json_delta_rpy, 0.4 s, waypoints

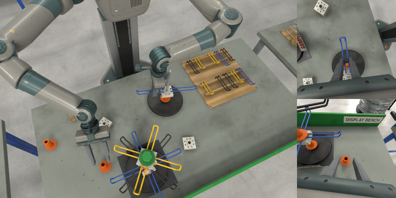R 749 -385 80, 53 -11 -84, -21 -98 0, 52. L 538 -34 107, -1 -5 -100, -97 24 0, 21. Base. Camera 975 -267 944, -43 20 -88, 40 92 1

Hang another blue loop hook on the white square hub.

{"right": {"position": {"x": 0.1, "y": 0.1, "z": 0.0}}, "left": {"position": {"x": -0.3, "y": -0.3, "z": -5.9}, "grip": 0.00}}
